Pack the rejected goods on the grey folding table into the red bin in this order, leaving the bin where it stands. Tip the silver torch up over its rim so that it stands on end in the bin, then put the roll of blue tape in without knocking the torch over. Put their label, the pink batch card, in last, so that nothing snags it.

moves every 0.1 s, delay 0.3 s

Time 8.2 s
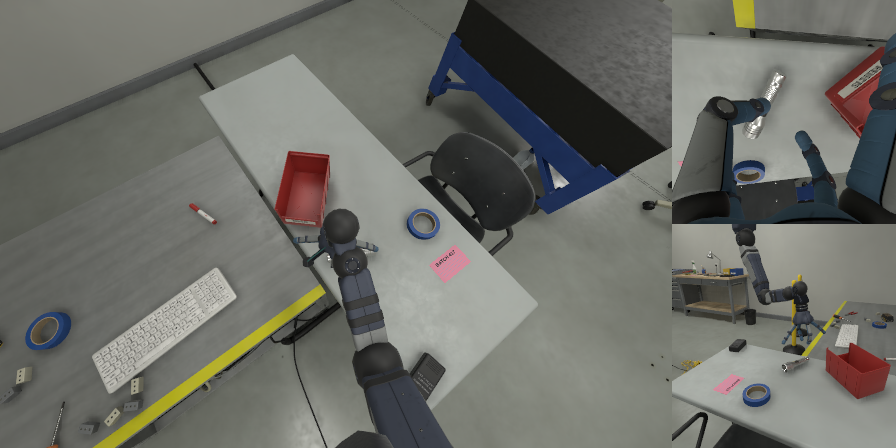C568 R500673304496599515509485598048t500468647i615500628m500532647r385500628e520630233

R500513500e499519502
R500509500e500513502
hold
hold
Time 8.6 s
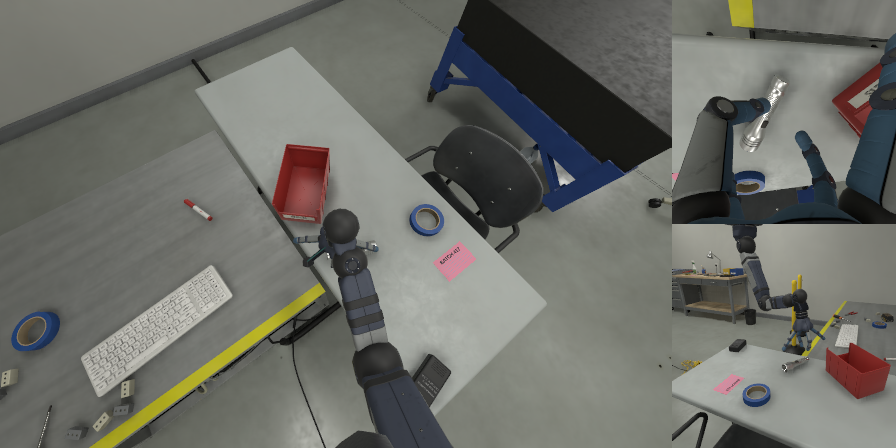C568 R500673304496599515509485598048t500468647i615500628m500532647r385500628e520630233

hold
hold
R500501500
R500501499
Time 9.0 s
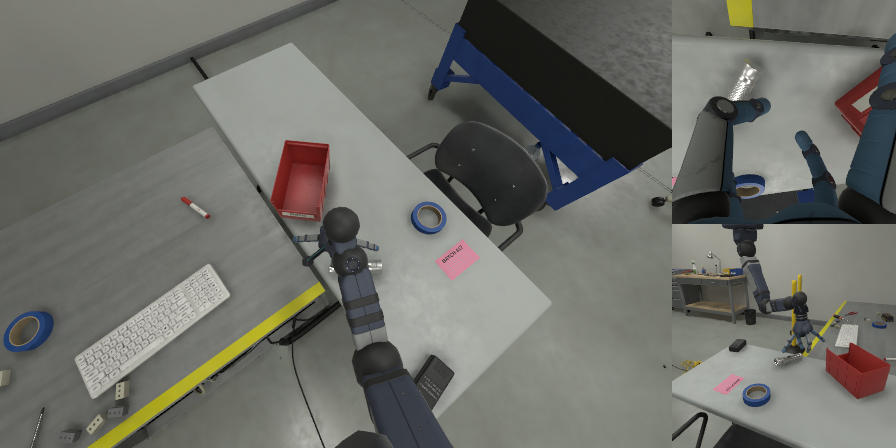C568 R500671304496599515509485598048t500468647i615500628m500532647r385500628e520629233

R501500490501503501500
R501500479502507502500
R501501467503511504500
R502500462504512504500
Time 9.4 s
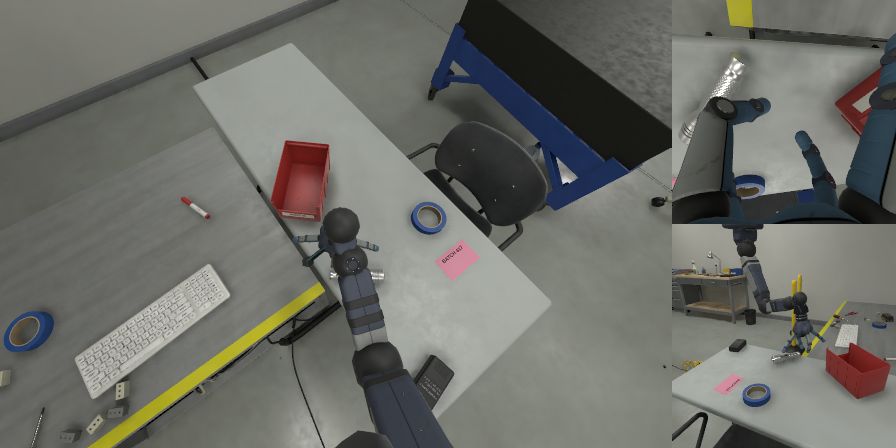C568 R500671304496599515510485598048t500468647i615500628m500532647r385500628e520630233

R502500466503511504500
R501501476502508503500
R500501489501504502500
R500500496
